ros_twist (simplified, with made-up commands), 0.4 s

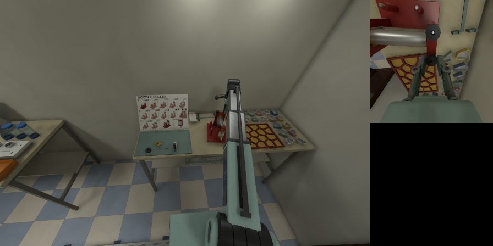R 791 -209 177, 0 0 -100, 100 -9 0, 26. Base. Camera 37 164 791, 72 -5 -69, -6 -100 0

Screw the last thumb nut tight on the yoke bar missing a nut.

twist: {linear: {x: -0.005, y: 0.003, z: 0.000}, angular: {x: 0.01, y: -0.01, z: -1.83}}
gripper: {position: 0.013}
cmd_vel: {linear: {x: 0.000, y: 0.000}, angular: {z: 0.000}}
